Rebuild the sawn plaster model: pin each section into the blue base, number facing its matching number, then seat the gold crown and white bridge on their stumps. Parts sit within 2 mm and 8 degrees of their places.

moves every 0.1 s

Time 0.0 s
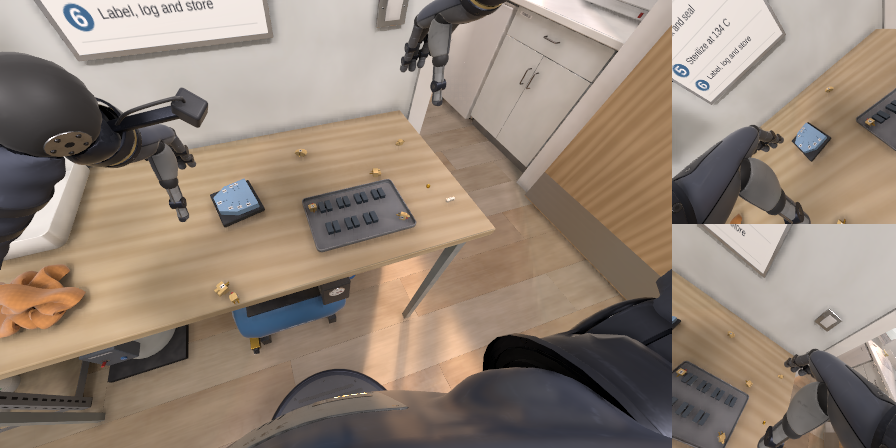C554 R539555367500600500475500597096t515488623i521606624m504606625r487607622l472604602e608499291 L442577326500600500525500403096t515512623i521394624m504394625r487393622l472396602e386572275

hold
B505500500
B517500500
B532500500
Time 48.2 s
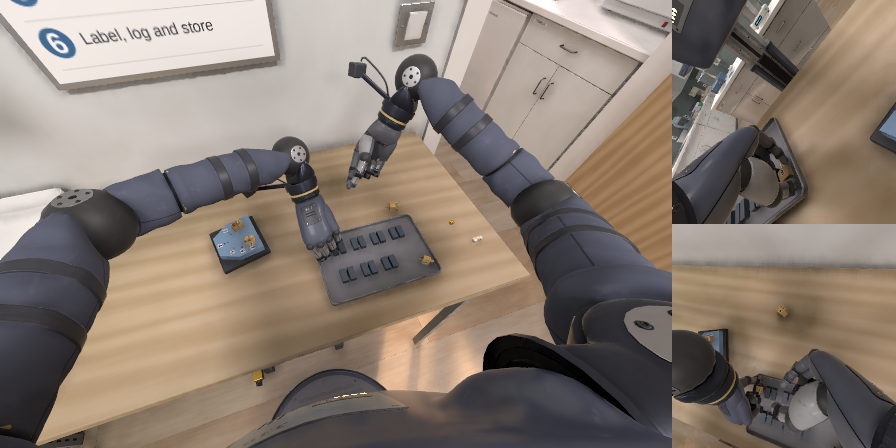C554 R512601352462552424482577561012t515528624i515566626m507544574r490540566l479539560e589584319 L494632329520598506474500596011t514471625i515435625m506457573r490460566l479461559e424569301

Lt501495500i501505500
Lt500495500i500505500
Lt500495500i500505500
L499500501t500494500i500506500
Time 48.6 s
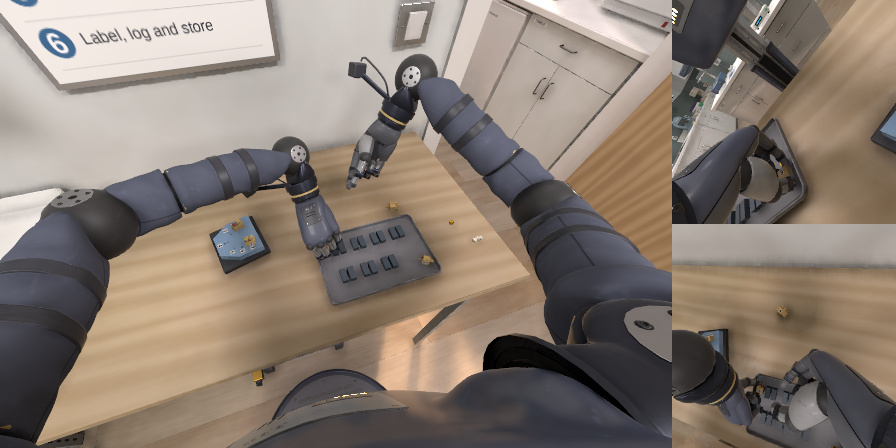C554 R512601352462552424482577561012t515528624i515566626m507544574r490540566l479539560e589584320 L494632329520598505474500597004t515467625i515439626m506457574r490460566l479461559e424569301

L499498501t501496499i501504499
L499493501t501492497i501509497m500500498r500500498l500500498
L500487500t501490496i502511496m500500497r500500497
L500484500t501493498i501506498m500500497l501500497
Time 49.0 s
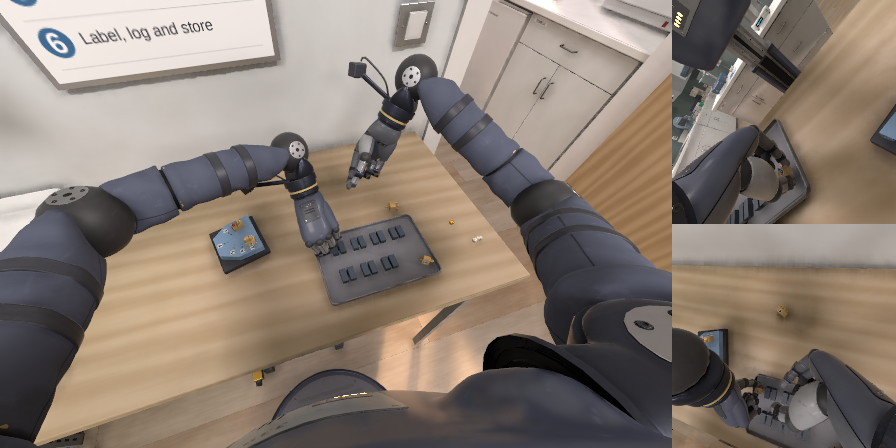C554 R512601352462552423482577561012t515528624i515566626m507544574r490540566l479539560e589584319 L494629329520598505474500597003t515466625i516440626m506457572r490460565l479461558e424567301

L500486499t501494498i501505498m500500497r500500497
L500491499m500500497r500500497l500500498
L500496500m500500497l500500498
Lr499499498l500499498
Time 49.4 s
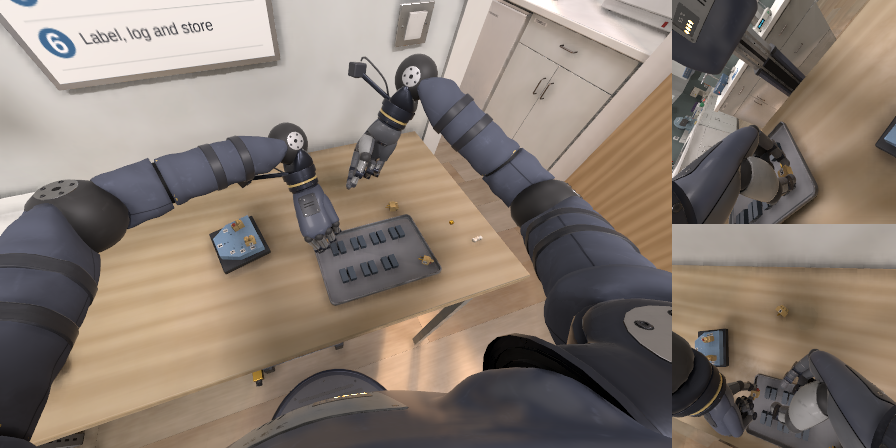C554 R512601352462552424482577561012t515528624i515566626m507544574r490540566l479539560e589584319 L494625329520598505474500596003t515466624i516440625m506456568r491460561l479461555e423565301

hold
hold
L499499498503501501500
R500500499 L499498497508501502500
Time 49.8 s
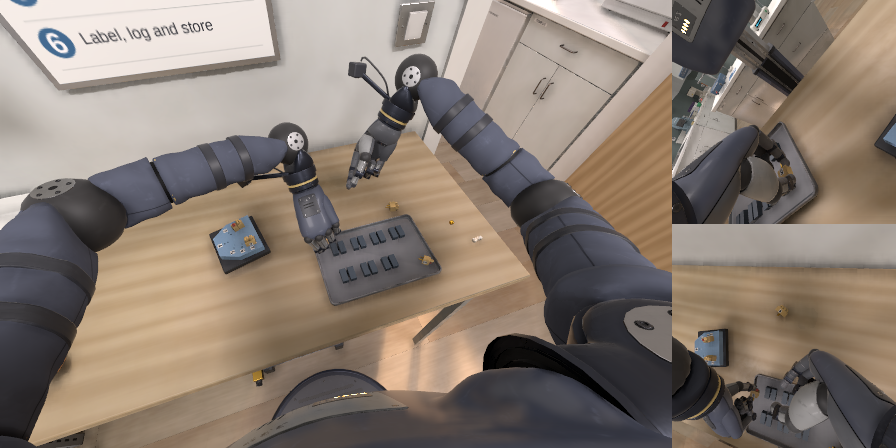C554 R512601352462552424482577561012t515528624i515566626m507544574r490540566l479539560e588584319 L494625328519598509475496597003t515466624i516440625m506456568r490459560l479460554e422565301

R497504495 L499496496514500503500
R492509490 L498495495519500504500
R484516482 L497493493524500505500
R478523476 L497493491527500506500
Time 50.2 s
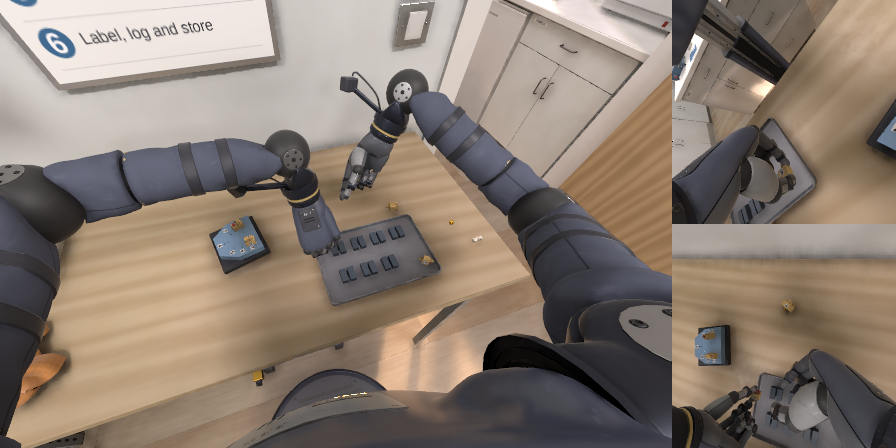C554 R507607346462552423482577561012t515528624i515566626m507544574r490540566l479539560e588587318 L493622327512591539476464590003t515466624i516440625m506456568r490459560l479460554e415558300

R475525472 L498494492525501505500
R476523472 L498495494521501504500e494478499
R482518479 L498497496516500503500e499485500
R489511487 L499499498510500502500e500492500
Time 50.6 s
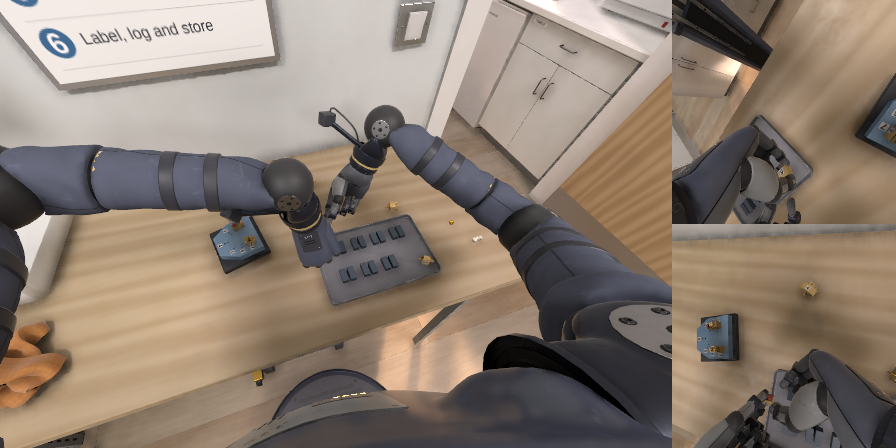C554 R497616336462552424482577561012t515528624i515566626m507544574r490540566l479539560e586594315 L492620326508576564479438576003t515466624i516440625m506456568r490459560l479460554e412549299

R495505494 L499500499
R499502498
L500499500500500500500
hold
R500500499
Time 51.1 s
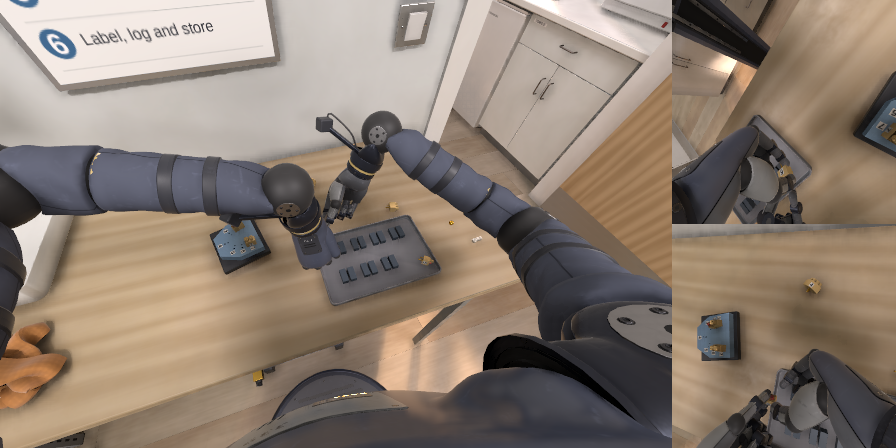C554 R497617335462552424482577561012t515528624i515566626m507544574r490540566l479539560e586595314 L492620326508575566480437575003t515466624i516440625m506456568r490459560l479460554e412549299

R498502496 L500500500
R497505493501501500500
R495507489
R494508487
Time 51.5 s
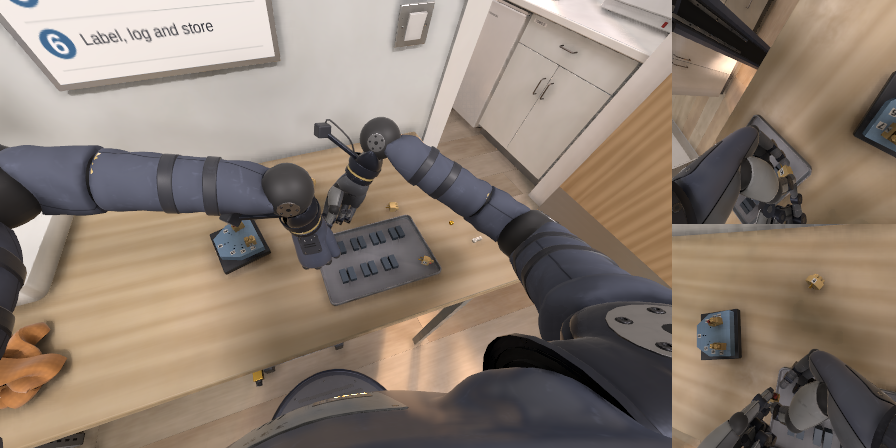C554 R495619332461552424483577562012t515528624i515566626m507544574r490540566l479539560e586596313 L492620326508575566480437575003t515466624i516440625m506456568r490459560l479460554e412549299

R495506489
R498504493
R499502497
hold
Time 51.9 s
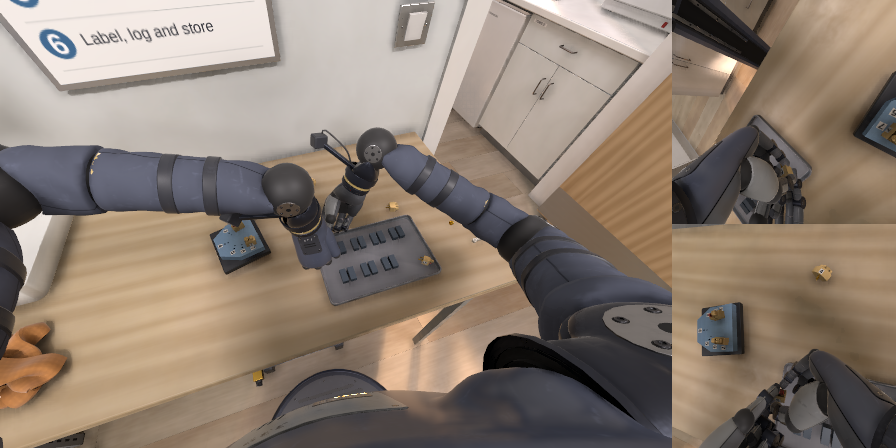C554 R494621329461552424483577562012t515528624i515566626m507544574r490540566l479539560e586598312 L492620326508575566480437575003t515466624i516440625m506456568r490459560l479460554e412549299

hold
hold
Rt500504500i501494500
hold
R500499501501500500500i501494499
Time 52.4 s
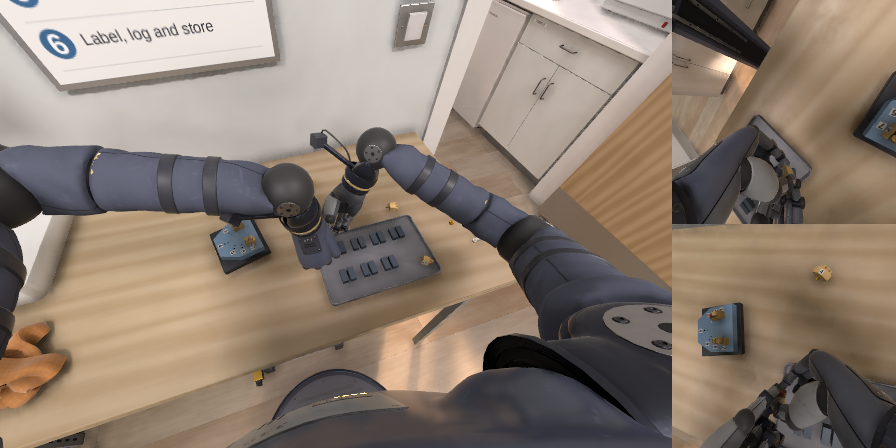C554 R494621329461552424483576562006t515532624i516561626m507544574r490540566l479539560e586598312 L492620326508575566480437575003t515466624i516440625m506456568r490459560l479460554e412549299

Rt499503500i500494499
R500500500t500503500i500499499
Rt500499500i500499500
Rt501504499i501495499m500500499l500500499
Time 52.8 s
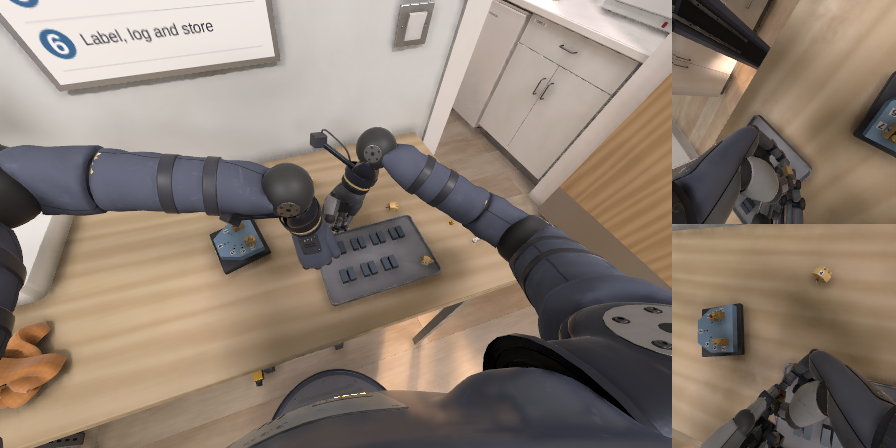C554 R494621329461553425483576563005t515532624i516560626m507544574r490540566l479539560e586598312 L492620326508575566480437575003t515466624i516440625m506456568r490459560l479460554e412549299

Rt501508497i502490497m500500497r500500497l500500497
Rt501511497i502488496l501500497
Rm500500497r500500497
Ri501489496m500500497r500500497l501501498
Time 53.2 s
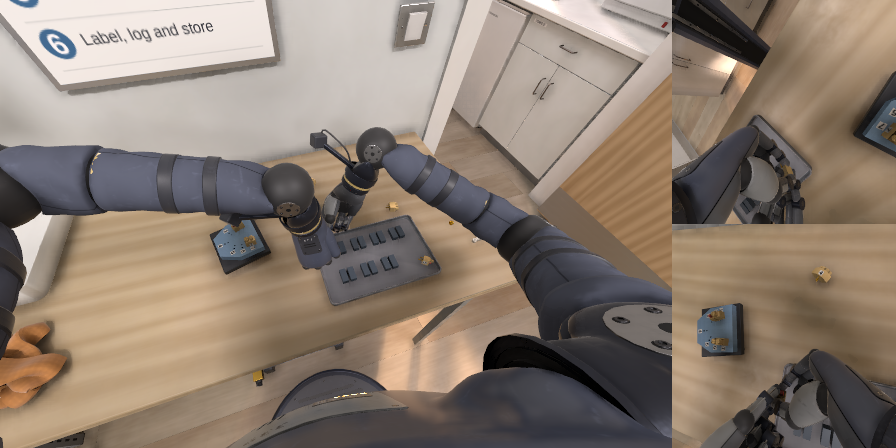C554 R494621329461553425483576563003t516533624i516559625m507544571r490540563l479539557e586598312 L492620326508575566480437575003t515466624i516440625m506456568r490459560l479460554e412549299

Rm500500497l501500498
Rt501510497m500500497r500500497l500500498
Rm500500497r500500497l500500498
hold
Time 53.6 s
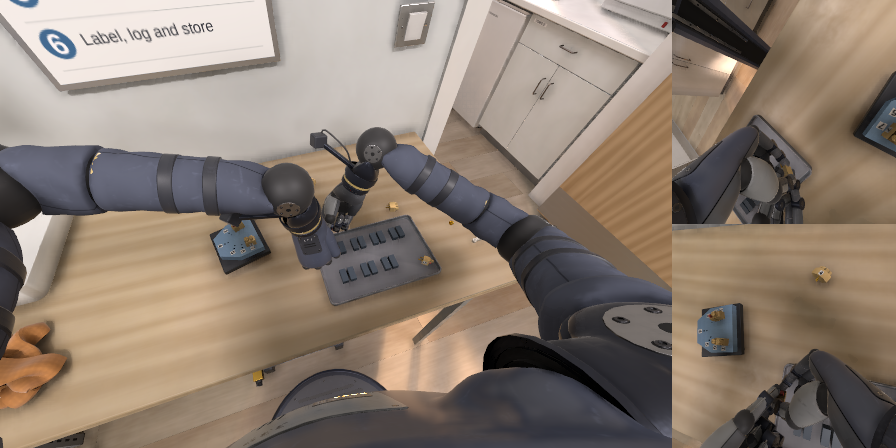C554 R494621329461553425483576563003t516533624i516558625m507544567r491540559l479540554e586598312 L492620326508575566480437575003t515466624i516440625m506456568r490459560l479460554e412549299

Rm500500497r500501498l500501498
hold
Rm500500497r499501498l500501498
hold
hold
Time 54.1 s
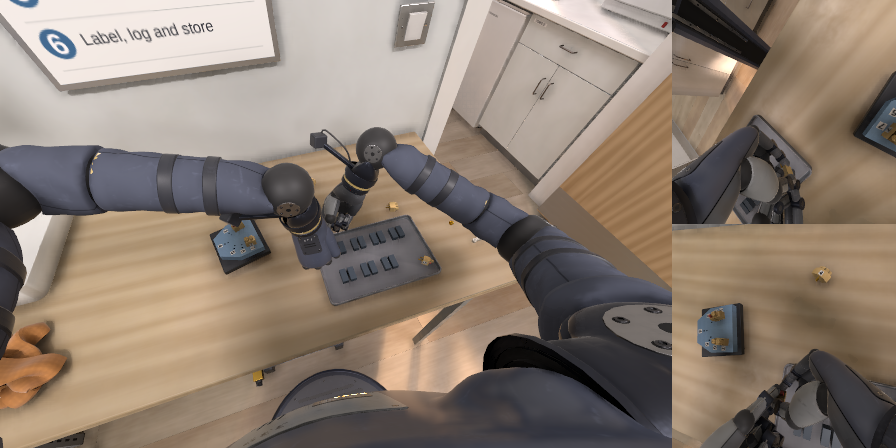C554 R494621329461553425483576563003t516533624i516558625m507544563r490541557l478541552e586598312 L492620326508575566480437575003t515466624i516440625m506456568r490459560l479460554e412549299

Rm500501499r500502499l500501499 Lt500497499i500503499
Lt500499500i500501500
Lt500501500i500498500
Lt500503500i500497500
Lt500504500i500496500
Lt500506500i499494500m500500502r500500501l500500501
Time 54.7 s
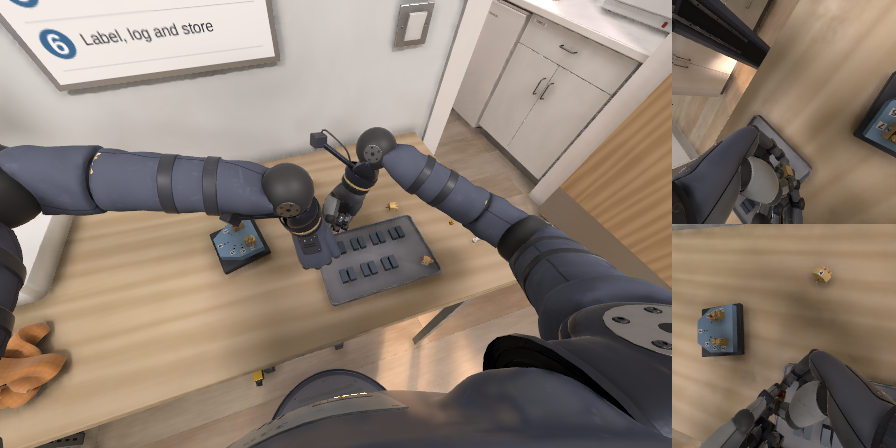C554 R494621329461553425483576563004t515533624i516558625m507545563r490542556l478542551e586598312 L492620326508575566480437575007t515469624i516437625m506457568r490459560l479460554e412549299

Li499496500r500500502l500501502
Lm500500502r500499503l500501504
Lm500500502r500499503l500501504
Lm500500502r500500502l501501502
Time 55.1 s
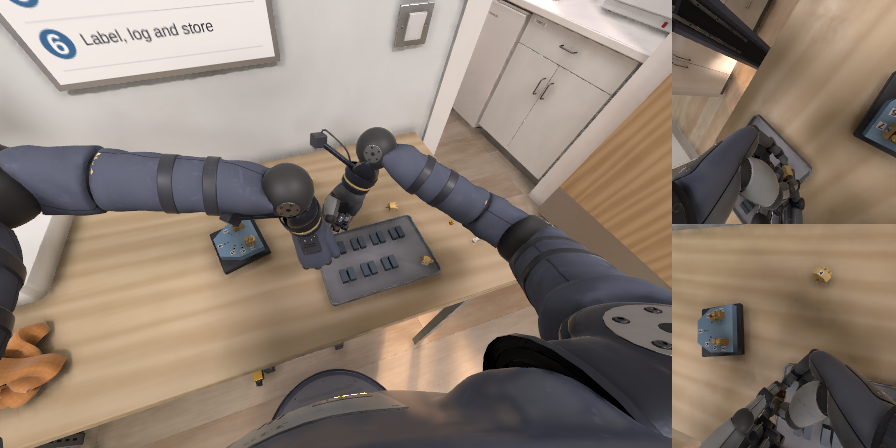C554 R494621329461553425483576563004t515533624i516558625m507545563r490542556l478542551e586598312 L492620326508575566480437575014t515473624i515433626m507457570r490459563l478461558e412549299

Lm500500502r500500502l501500502
Lm500500502r500501501
L500498498m500500502r500501501
L499495495m500500502r500501501
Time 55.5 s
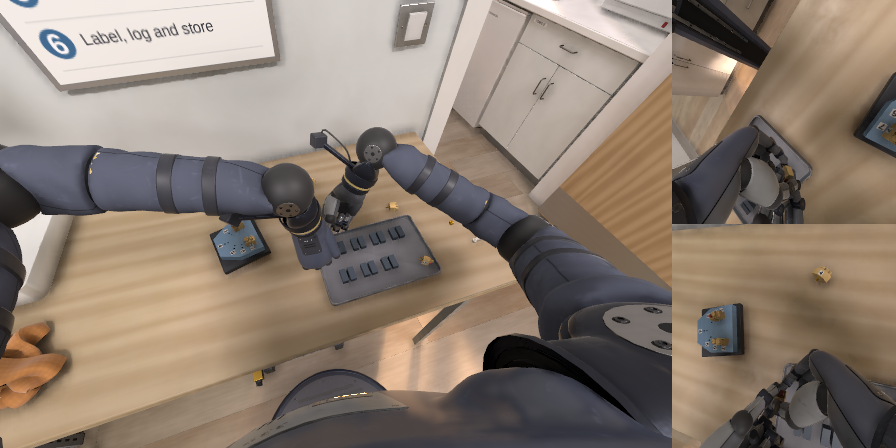C554 R494621329461553425483576563004t515533624i516558625m507545563r490542556l478542551e586598312 L492620325508575566480437575014t515473624i515433626m507457573r490460565l479461560e412549299

L498490492
L498484487
L492481483
L482479481
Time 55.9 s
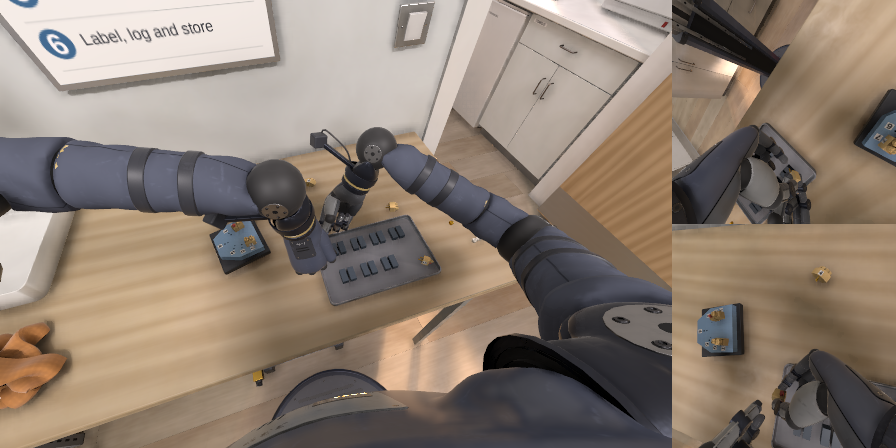C554 R494621329461553425483576563004t515533624i516558625m507545563r490542556l478542551e586598312 L489612319508575566480437575014t515473624i515433626m507457573r490460566l479461560e409545297

R497499499501500500500 L470479480
R491498499504501500500 L457479480
R482497499510501501500 L451479480
R473496498516501502500 L450478481
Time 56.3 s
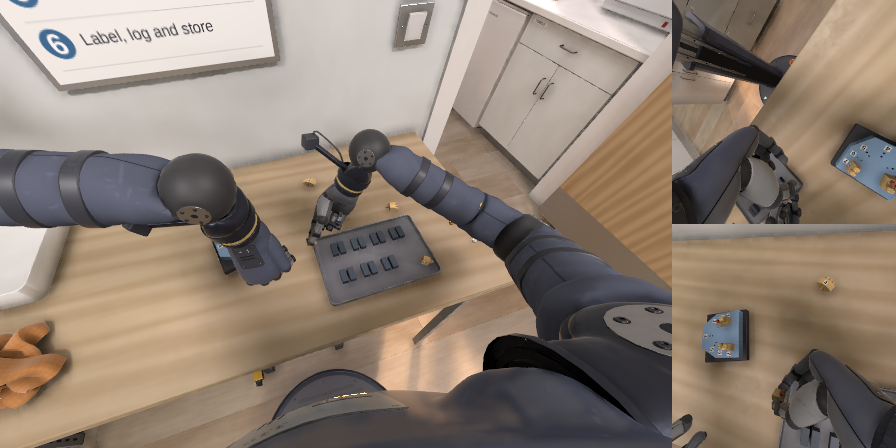C554 R488620329460560431483569570004t515533624i516558625m507545563r490542556l478542551e584598312 L470603310508575566480437575014t515473624i515433626m507457573r490460566l479461560e391540285

R465495498520501503500t500511497 L450479482500500501500e458489451
R459494499523500504500 L450479482e462491446
R455493499525499506500 L451480482e465497442
R453492499526498508500 L452480482e471501441
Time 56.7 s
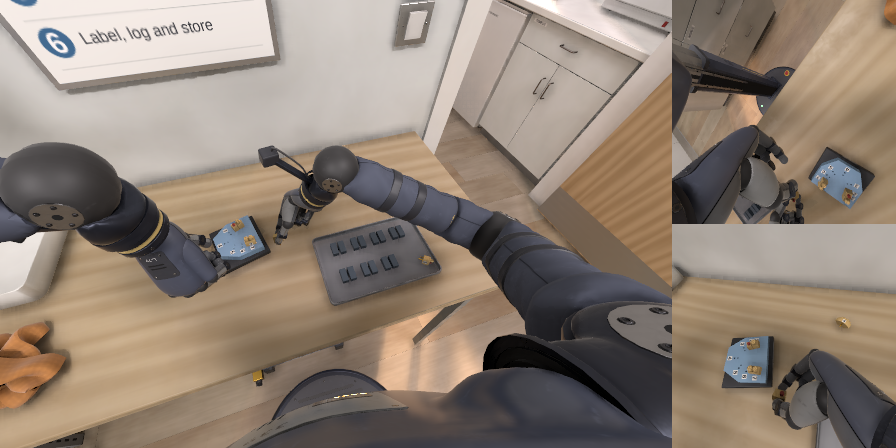C554 R470618330455577456478538590004t514533624i516558625m507545563r490542556l478542551e574600315 L448593302508575566480436574014t515473624i515433626m507457573r490460566l479461560e374536261

R455494499525497509500 L459483485
R459496497522496510500 L472489489
R467501497518496509500 L485495494
R477506499513497507500 L495498499
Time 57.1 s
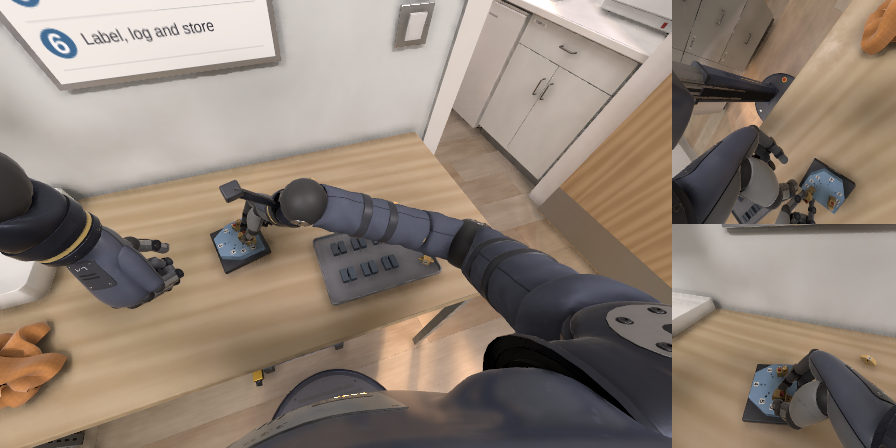C554 R453617330447581477469506595004t514533624i516558625m507545563r490542556l478542551e564604314 L437589298508575566480436574014t515473624i515433626m507457573r490460566l479461560e367538244

R486510500508498504500
R493512501504500502500
R497510501
R499508500
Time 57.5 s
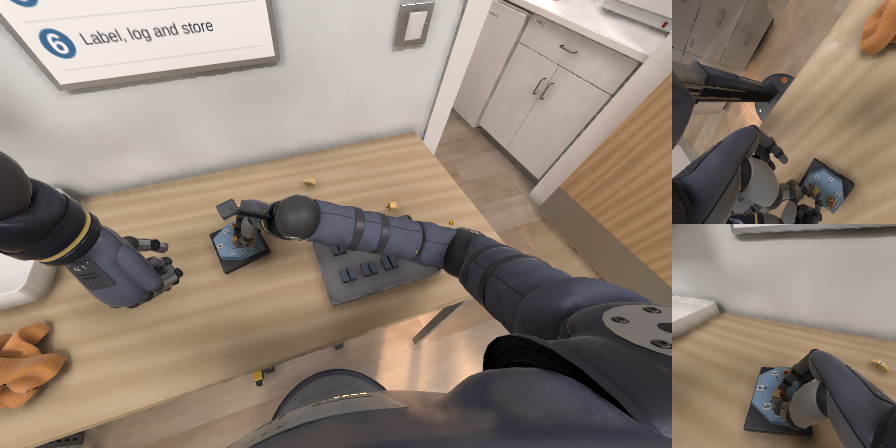C554 R449622330444581482468500595004t514533624i516558625m507545563r490542556l478542551e562607311 L437589298507575566480436575014t515473624i515433626m507457573r490460566l479461560e367538243

R500505500
R501503500
hold
R500500499
